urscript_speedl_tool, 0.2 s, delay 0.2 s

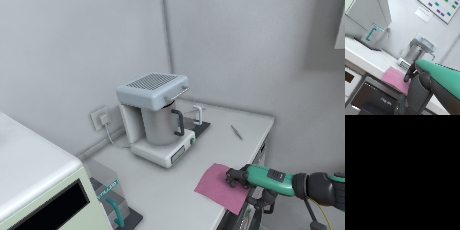R 148 535 442, -43 83 34, -66 -55 51, 26, tips 24 26 133, 25 90 135, 9 54 93. Camera 523, -6 47 88, 99 12 0

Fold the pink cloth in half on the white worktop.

speedl(in_tool([0.002, -0.001, 0.000, 0.00, 0.00, 0.00]), a=5)
rq_move(207)
set_thumb([-0.001, 0.015, 0.000])
set_index([0.003, -0.013, -0.001])
set_middle([0.000, 0.000, 0.000])
